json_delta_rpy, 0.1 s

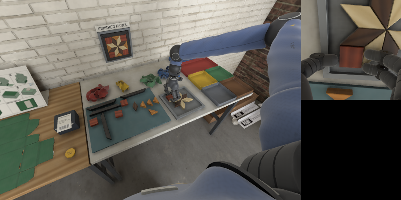R 722 -387 827, 0 0 -100, -99 -16 0, 48, tips 0 -36 159, 15 34 161, -15 35 160. Camera 132 -32 1538, 63 -21 -75, -31 -95 0

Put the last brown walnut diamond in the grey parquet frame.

{"arm": {"position": {"x": 0.5, "y": 0.2, "z": 9.1}}}
